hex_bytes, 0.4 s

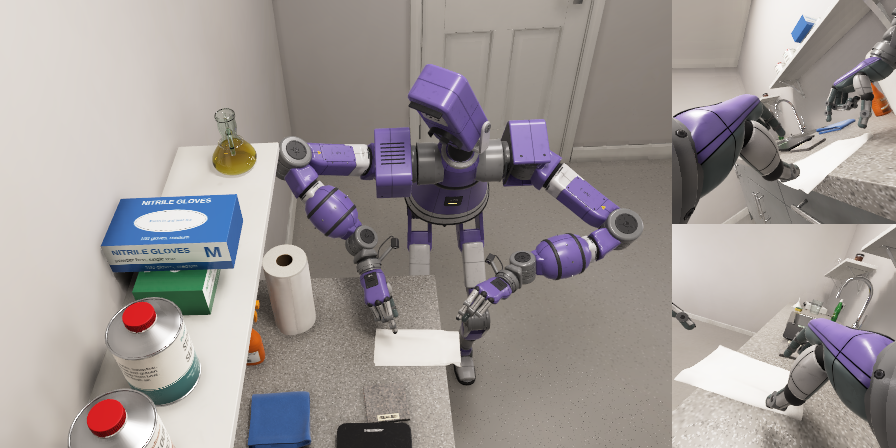R 54 1276 995, 35 85 -39, -9 -38 -92, 44, tips 15 6 125, 15 87 126, 6 44 74, -10 40 66. L 228 1276 997, -67 58 -46, 32 79 52, 32, tips 15 -14 125, 15 -79 125, 7 -44 74, -10 -40 66. Camera 1342, -5 68 73, 100 7 0

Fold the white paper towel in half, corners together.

89E8AD8DEA1597B8D18AC8008008008008008008008008008008008006AB7C986B89E8B0A8DA99800800800800800800800800800800800800
